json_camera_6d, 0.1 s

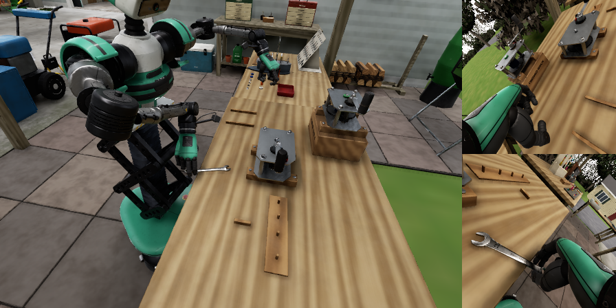R -142 58 862, -6 78 62, 7 62 -78, 13, tips 16 34 123, 23 61 124, 6 63 124, -10 40 64, -22 39 58. L 173 -335 1119, -5 78 62, -72 -46 52, 21, tips 17 -22 107, 17 -72 108, 6 -44 74, -10 -40 66, -22 -39 59. Base. Camera 1447, 5 -78 -62
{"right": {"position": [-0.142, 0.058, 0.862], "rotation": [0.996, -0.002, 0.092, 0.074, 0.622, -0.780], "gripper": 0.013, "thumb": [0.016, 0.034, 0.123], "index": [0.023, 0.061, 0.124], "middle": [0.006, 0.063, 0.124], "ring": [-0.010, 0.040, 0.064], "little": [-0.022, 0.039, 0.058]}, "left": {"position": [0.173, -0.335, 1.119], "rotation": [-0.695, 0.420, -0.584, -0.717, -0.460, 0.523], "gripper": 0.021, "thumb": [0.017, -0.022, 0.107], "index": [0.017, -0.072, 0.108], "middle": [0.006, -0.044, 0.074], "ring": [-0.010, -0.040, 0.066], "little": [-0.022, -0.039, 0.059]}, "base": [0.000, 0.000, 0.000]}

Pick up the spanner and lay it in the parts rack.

{"right": {"position": [-0.142, 0.058, 0.862], "rotation": [0.996, -0.002, 0.092, 0.073, 0.622, -0.780], "gripper": 0.001, "thumb": [0.016, 0.037, 0.121], "index": [0.023, 0.060, 0.124], "middle": [0.006, 0.061, 0.124], "ring": [-0.010, 0.040, 0.064], "little": [-0.021, 0.039, 0.058]}, "left": {"position": [0.173, -0.335, 1.119], "rotation": [-0.695, 0.419, -0.584, -0.717, -0.460, 0.523], "gripper": 0.021, "thumb": [0.017, -0.022, 0.107], "index": [0.016, -0.072, 0.108], "middle": [0.006, -0.044, 0.074], "ring": [-0.010, -0.040, 0.066], "little": [-0.021, -0.039, 0.059]}, "base": [0.000, 0.000, 0.000]}
